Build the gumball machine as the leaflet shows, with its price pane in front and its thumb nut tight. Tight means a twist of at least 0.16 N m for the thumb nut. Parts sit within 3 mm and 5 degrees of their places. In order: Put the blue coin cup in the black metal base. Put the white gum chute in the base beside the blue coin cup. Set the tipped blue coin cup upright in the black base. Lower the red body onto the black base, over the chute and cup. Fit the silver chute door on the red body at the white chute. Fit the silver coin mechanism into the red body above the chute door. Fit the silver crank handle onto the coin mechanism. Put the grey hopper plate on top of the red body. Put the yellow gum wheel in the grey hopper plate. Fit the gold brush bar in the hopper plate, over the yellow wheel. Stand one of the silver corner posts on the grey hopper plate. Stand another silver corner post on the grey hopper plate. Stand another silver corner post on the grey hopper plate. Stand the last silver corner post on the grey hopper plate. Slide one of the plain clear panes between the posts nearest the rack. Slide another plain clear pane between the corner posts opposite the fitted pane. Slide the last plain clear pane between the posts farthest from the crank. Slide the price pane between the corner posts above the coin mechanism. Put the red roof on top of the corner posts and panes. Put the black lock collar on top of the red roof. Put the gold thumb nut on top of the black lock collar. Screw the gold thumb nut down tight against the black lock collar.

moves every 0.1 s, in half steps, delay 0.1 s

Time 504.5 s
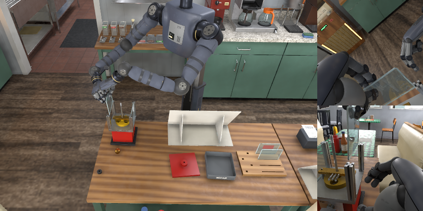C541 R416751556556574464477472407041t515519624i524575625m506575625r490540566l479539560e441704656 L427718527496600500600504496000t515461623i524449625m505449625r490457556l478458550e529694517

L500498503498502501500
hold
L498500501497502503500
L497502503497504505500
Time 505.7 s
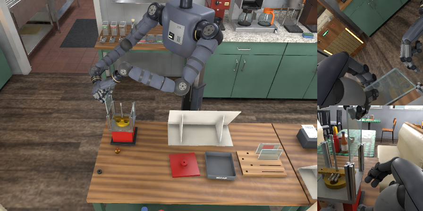C541 R416751556556574464477472407041t515519624i524575625m506575625r490540566l479539560e441704656 L426718528492600498599507492000t515462623i524449625m508450625r490457556l478458550e530694517

L502500499500498500500
L502500499501496502500
L502500499501496502500
hold
L500504500
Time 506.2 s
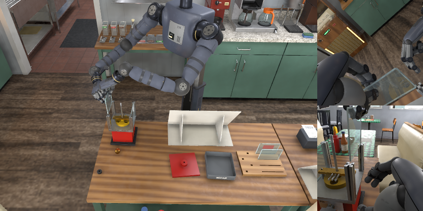C541 R416751556556574464477472407041t515519624i524575625m506575625r490540566l479539560e441704656 L426718527492600498600508495000t515462623i524449625m508450625r490457556l478458550e530695517

L501506502
L501508502
L502506499m497510494
L502504499
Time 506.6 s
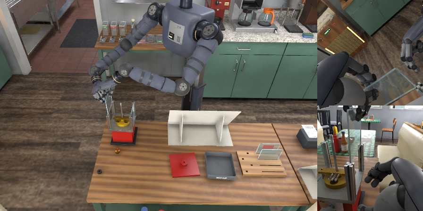C541 R416751556556574464477472407041t515519624i524575625m506575625r490540566l479539560e441704656 L426720527492600498600508495000t515462623i524449625m508450625r490457556l478458550e530695518

hold
L500500500
hold
hold
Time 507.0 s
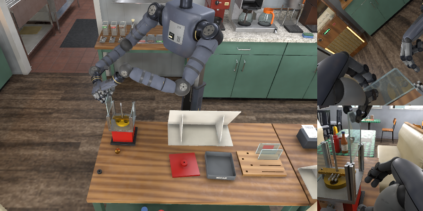C541 R416751556556574464477472407041t515519624i524575625m506575625r490540566l479539560e441704656 L426720527492600498600508495000t514462623i524449625m505450625r490457556l478458550e530695518

L500504500
L500510500502502499500
L502514499503502497500
L502512499
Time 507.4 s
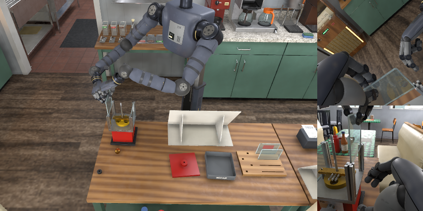C541 R416751556556574464477472407041t515519624i524575625m506575625r490540566l479539560e441704656 L427722527493600499600507494000t514462623i524449625m505450625r490457556l478458550e531696518

L502512499502500499500
L502514499500500497500
L500520500500500497500
L500526500499500496500
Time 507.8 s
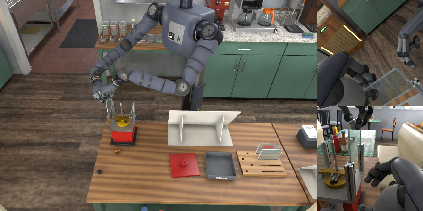C541 R416751556556574464477472407041t515519624i524575625m506575625r490540566l479539560e441704656 L427725527494600500600506494000t514462623i524449625m505450625r490457556l478458550e531696518

L501530502499500496500
L501530502499500496500
L502528499499500496500
L502526499499500496500
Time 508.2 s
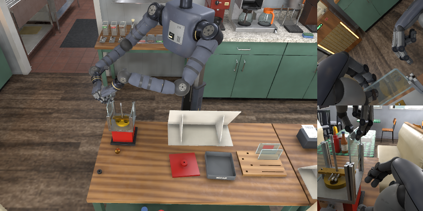C541 R416751556556574464477472407041t515519624i524575625m506575625r490540566l479539560e441704656 L427732527498600499600502494000t514462623i524449624m505450625r490457556l478458550e530697520

L500526500500500497500
L498528501
L500528503
L500528503
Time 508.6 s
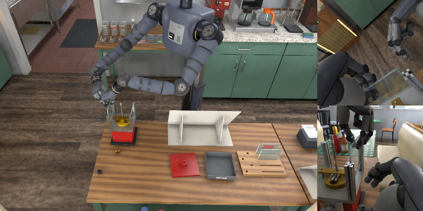C541 R416751556556574464477472407041t515519624i524575625m506575625r490540566l479539560e441704656 L427738527499600499600501494000t514462623i524449624m505450625r490457556l478458550e530699522

L501528502
L503528500
L503524500
L500514500499500498500
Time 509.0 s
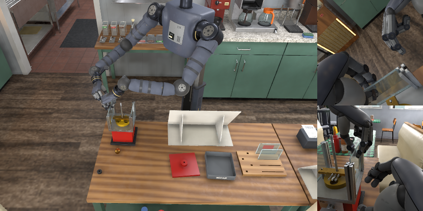C541 R416751556556574464477472407041t515519624i524575625m506575625r490540566l479539560e441704656 L427744527499600499600501494000t514462623i524449624m505450625r490457556l478458550e531700523

L500506500
hold
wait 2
L502502499
L502506499t500486495i498507497m500507496
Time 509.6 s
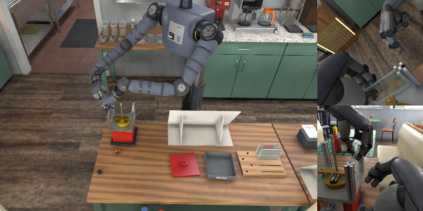C541 R416751556556574464477472407041t515519624i524575625m506575625r490540566l479539560e441704656 L427745527500600499600500494000t514462623i524449624m505450625r490457556l478458550e530700523

Lt500495499i499502499m500503499
Lt500501500i500499500m500499500
Lt500502500i500498500m500498500
Lt500503500i500496500m500497500
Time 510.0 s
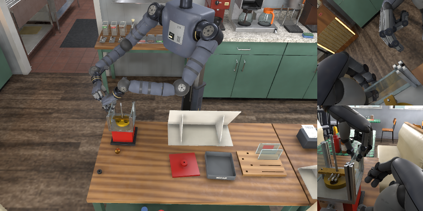C541 R416751556556574464477472407041t515519624i524575625m506575625r490540566l479539560e441704656 L427746527500600499600500494001t514464624i524448625m504448625r490457556l478458550e530700524

Lt500504500i500496500m500496500
Lt500509500i500489500m500488500r500502504l500501504
Lt501506500i500490501m501489500r500501504l500501503
Li500492501r500502507l501502506
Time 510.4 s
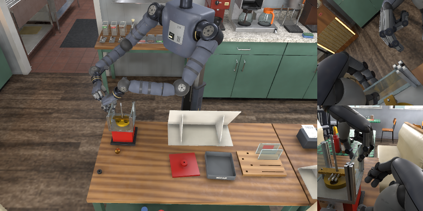C541 R416751556556574464477472407041t515519624i524575625m506575625r490540566l479539560e441704656 L427746527500600499600500494018t514471624i524439625m504438625r490459559l478459553e530700524

Lm502496500l500501502
Li500498500r500500504l500500502
Lr500500502l500500502
Lr500500502
hold
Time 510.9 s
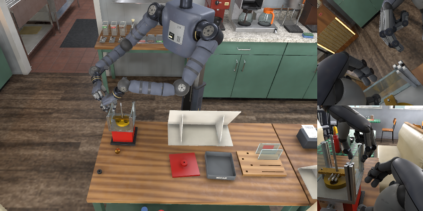C541 R416751556556574464477472407041t515519624i524575625m506575625r490540566l479539560e441704656 L427746527500600499600500494023t515472624i524434625m506434625r490459565l478460558e530700524

Lr500500502l501500502
L500498500
L500484500
L498468501l500501501
L498462501
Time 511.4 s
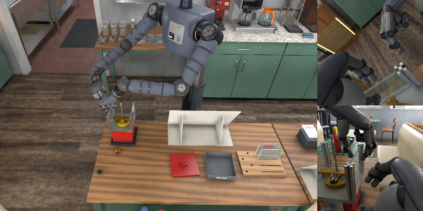C541 R416751556556574464477472407041t515519624i524575625m506575625r490540566l479539560e441704656 L427743527500600499600500494023t515472624i524434625m506434625r490459566l479461559e530700523

L498462501
L499458498502496499500
L501452494503490500500
L503442488501482502500
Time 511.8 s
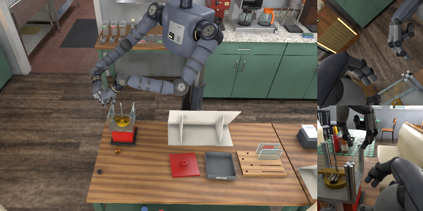C541 R416751556556574464477472407041t515519624i524575625m506575625r490540566l479539560e441704656 L427733527500600500600500497023t515472624i524434625m506434625r490459566l479461560e529697521

L505438481500476500500
L504460486502484499500
hold
hold
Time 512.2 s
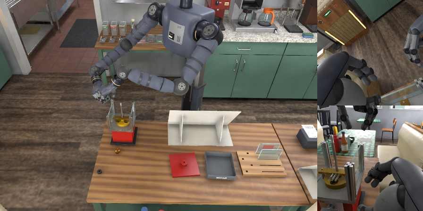C541 R416751556556574464477472407041t515519624i524575625m506575625r490540566l479539560e441704656 L427725524500600501600500509023t515472624i524434625m506434625r490459566l479461560e529696520

hold
L520488487500486500500
L543476471500472500500
L560474460500466500500
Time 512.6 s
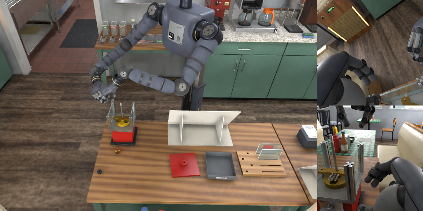C541 R416751557556574464477472407041t515519624i524575625m506575625r490540566l479539560e441704656 L431722521500600500598500519023t515472624i524434625m506434625r490459566l479461560e532697518

L572480455500466500500
L579484452500468500500e561510474
L582488452499468498500
L582492455499468498500
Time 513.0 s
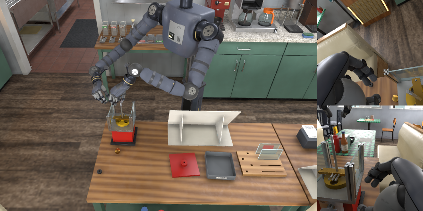C541 R416751556556574464477472407041t515519624i524575625m506575625r490540566l479539560e441704656 L448718511499600500590501543023t515472624i524434625m506434625r490459566l479461560e545700513

L581494458502472499500
L586494457502478499500
L591496453502482499500
L598500452503486500500
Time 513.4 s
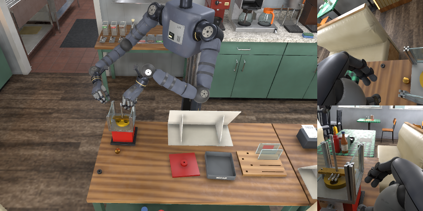C541 R416751556556574464477472407041t515519624i524575625m506575625r490540566l479539560e441704656 L467717501499600501581500559023t515472624i524434625m506434625r490459566l479461560e561702510

L601504453501488502500
L596504451500488500500
L594504451502488499500
L592504452503488500500
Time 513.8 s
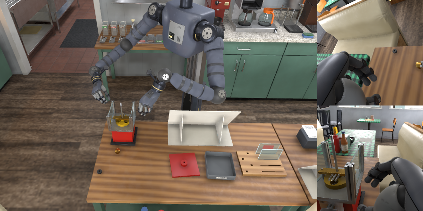C541 R416751556556574464477472407041t515519624i524575625m506575625r490540566l479539560e441704656 L489718490498600501575500567023t515472624i524434625m506434625r490459566l479461560e583699508

L595506455501488502500e601466498
L599504457500488500500
L602502461502488499500
L602502467503488500500
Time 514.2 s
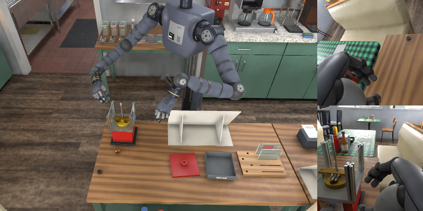C541 R416751556556574464477472407041t515519624i524575625m506575625r490540566l479539560e441704656 L511719480497600502568500573023t515472624i524434625m506434625r490459566l479461560e606690509

L601502470501488502500e598444529
L602502474501488502500e584472551
L606502479500488500500e573494569
L608504488502486499500
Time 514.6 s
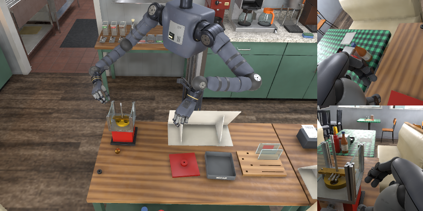C541 R416751556556574464477472407041t515519624i524575625m506575625r490540566l479539560e441704656 L533719474495600503561501579023t515472624i524434625m506434625r490459566l479461560e626683519

L609506492503484500500
L607512496501484502500
L605518500500484500500
L602520500502484499500
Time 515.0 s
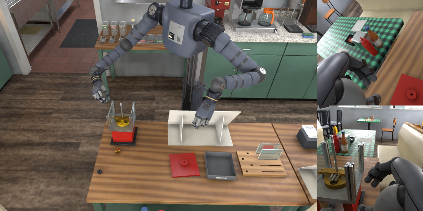C541 R416751556556574464477472407041t515519624i524575625m506575625r490540566l479539560e441704656 L557721473493600503551501586023t515472624i524434625m506434625r490459566l479461560e636686539

L603522497503484500500
L604528499501484502500
L602532500501486502500
L603536497501486502500e501514568
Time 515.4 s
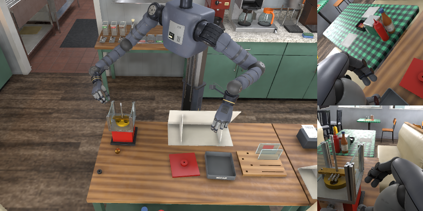C541 R416751556556574464477472407041t515519624i524575625m506575625r490540566l479539560e441704656 L579726473492600503541500591023t515472624i524434625m506434625r490459566l479461560e641687557

L603540494501484502500e489526560
L601542498501484502500
L601540501501486502500
L602540500501486502500e488514536
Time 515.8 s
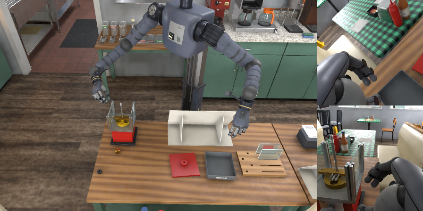C541 R416751556556574464477472407041t515519624i524575625m506575625r490540566l479539560e441704656 L602735472489599503531500595023t515472624i524434625m506434625r490459566l479461560e640690569

L601540498501484502500e477528526
R500500500 L598538501501484502500
L599536505500486503500
L597536509500488503500
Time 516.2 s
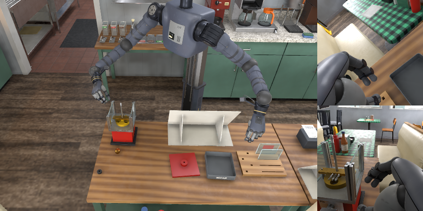C541 R416751556556574464477472407041t515519624i524575625m506575625r490540566l479539560e441704656 L624744472487599503520500598023t515472624i524434625m506434625r490459566l479461560e637693573

L594538509500488500500
L594538512500488500500
L591542514500488503500
L589546518500486503500
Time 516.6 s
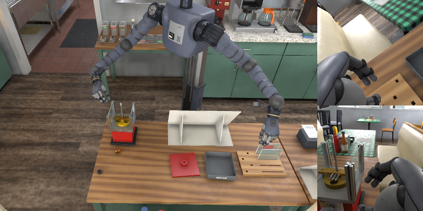C541 R416751557556574464477472407041t515519624i524575625m506575625r490540566l479539560e441704656 L645753475485599501511500599023t515472624i524434625m506434625r490459566l479461560e637694573

L586552521500486503500
L579564519500488503500
L569572516500490500500
L549564510
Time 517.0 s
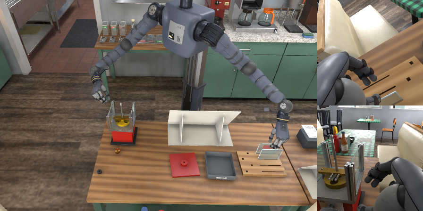C541 R416751557556574464477472407041t515519624i524575625m506575625r490540566l479539560e441704656 L663766479482598500501501600023t515472624i524434625m506434625r490459566l479461560e634697567

L528552506
L510542502
L501536502
L497532500
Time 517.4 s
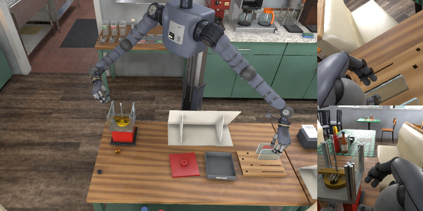C541 R416751556556574464477472407041t515519624i524575625m506575625r490540566l479539560e441704656 L666777479482598500501500600023t515472624i524434625m506434625r490459566l479461560e631700560

L497530500
L499520498
hold
hold
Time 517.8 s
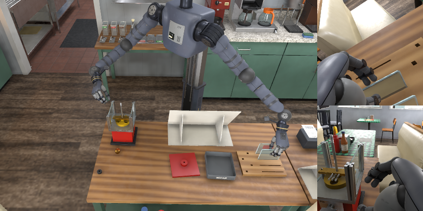C541 R416751556556574464477472407041t515519624i524575625m506575625r490540566l479539560e441704656 L666781479483598500501500600023t515472624i524434625m506434625r490459566l479461560e630701557

hold
hold
L501500502
Lt500497500i500504500m500503500
Lm500504500
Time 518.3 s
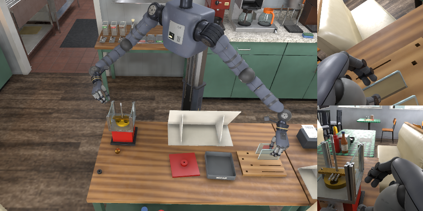C541 R416751556556574464477472407041t515519624i524575625m506575625r490540566l479539560e441704656 L666781479483599500501500600023t515472624i524434625m506434625r490459566l479461560e630701557

Lt500497500i500505500m500504500
Lt500497500i500505500m500504500
Li500505500m500504500
Lt500497500i500505500m500504500
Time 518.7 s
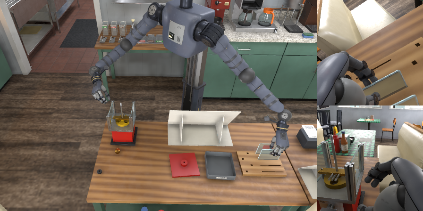C541 R416751556556574464477472407041t515519624i524575625m506575625r490540566l479539560e441704656 L666781479483599500501500600013t515468624i524440625m506439625r490459566l479461560e630701557

Lt500497500i500505500m500505500
Lt500497500i500505500m500505500
Lt500497500i500505500m500505500
Lt500497500i500504500m500505500
